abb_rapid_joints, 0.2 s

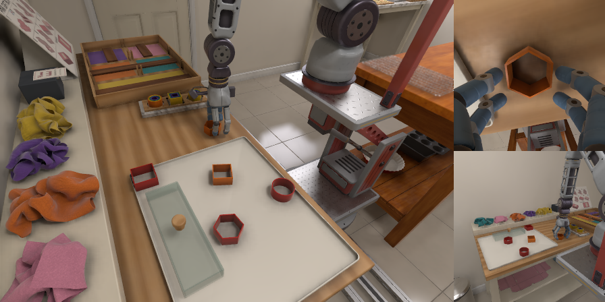R joints 13 39 134 2 7 90, 602 -83 869, 0 0 -100, -24 -97 0, 62, tips 18 -39 147, 18 39 147, -18 39 147, -18 -39 146. Torso joints 504. Base. Camera 914 527 1359, -37 -65 -67, -88 47 4
MoveAbsJ [12.7,38.9,134.3,1.7,6.8,89.6], vmax, fine, tool0;
g_MoveTo 62.4;
Set_thumb [18.4,-39.1,146.6];
Set_index [18.4,39.4,146.6];
Set_middle [-18.4,39.0,146.7];
Set_ring [-18.4,-38.7,146.5];
Set_torso [504.0];
Set_base [0.0,0.0,0.0];

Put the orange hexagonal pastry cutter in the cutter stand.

MoveAbsJ [12.7,39.2,134.3,1.9,6.5,89.5], vmax, fine, tool0;
g_MoveTo 46.6;
Set_thumb [18.4,-29.9,146.6];
Set_index [18.4,29.7,146.6];
Set_middle [-18.4,28.8,146.7];
Set_ring [-18.4,-29.0,146.4];
Set_base [0.0,-0.1,0.0];
